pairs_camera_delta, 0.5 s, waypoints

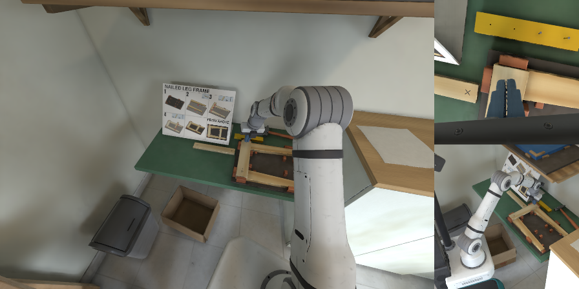R 163 -27 864, -10 53 84, 99 2 10, 2. Base. Head 29 47. Camera 1508, 0 -68 -73

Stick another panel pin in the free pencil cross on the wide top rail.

position x=+0 y=+2 z=+2 rotation rx=+0.5 ry=+3.6 rz=-3.4 grip=+12 | base forward=+0 left=+0 turn_left=+0.0 | head pan=+0.1 tilt=+0.0
